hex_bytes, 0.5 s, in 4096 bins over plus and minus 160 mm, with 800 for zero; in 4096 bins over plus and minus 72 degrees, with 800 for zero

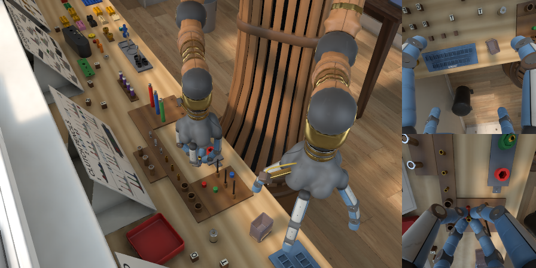R -22 906 779, 0 100 -1, 96 0 -27, 11, tips 0 -16 178, 16 1 179, 0 15 178, -15 0 179. L 214 739 494, 0 100 0, -89 0 45, 195, tips 0 110 179, 110 0 179, 0 -110 179, -110 0 179. Camera 1020, -1 72 70, 100 2 0

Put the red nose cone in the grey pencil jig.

CAB871898800800800FFF800800800800800800800800800800800800800800800800800800000800800800800800800800800800800800800
